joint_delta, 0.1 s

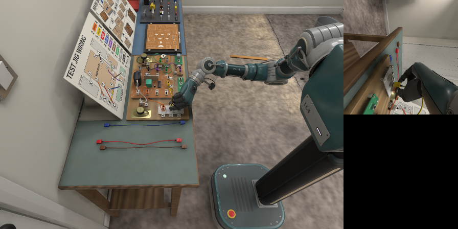R joints -15 31 13 111 -95 55 60, 474 -239 833, 81 6 -59, -1 100 9, 3, tips 15 34 124, 16 59 125, 7 45 63, -10 43 56, -22 41 51. Torso joints 698. Base. Camera 498 308 1550, -3 -57 -82, -100 3 1

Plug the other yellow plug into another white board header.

R505506497495502507504497t502515495i502486495m500500500r499500500l501499501 B500500500
